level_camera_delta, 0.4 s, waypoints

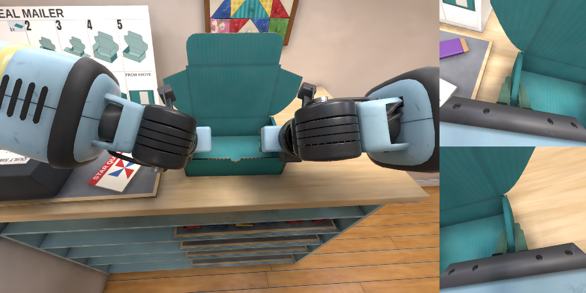R 136 303 311, -1 74 67, 100 -1 3, 9. L -75 303 311, -2 72 70, 100 -1 3, 10. Base. Head -3 46. Camera 1181, 0 72 70, 100 0 0

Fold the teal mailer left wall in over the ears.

R500500501501500500491 L498514501502498501498 B500500500
